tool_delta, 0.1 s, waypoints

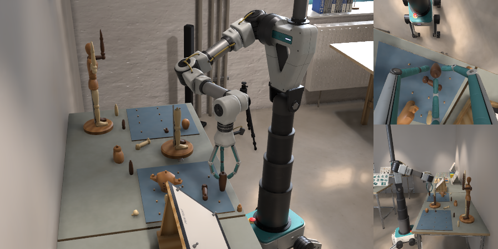R 137 974 1419, 0 100 0, 3 0 -100, 37, tips 0 -26 199, 21 12 199, -21 12 199. Base. Camera 1050, 0 47 88, 100 0 0

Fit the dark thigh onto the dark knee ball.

R500500506499500501505t500498501i503501501m497501501 B500501500
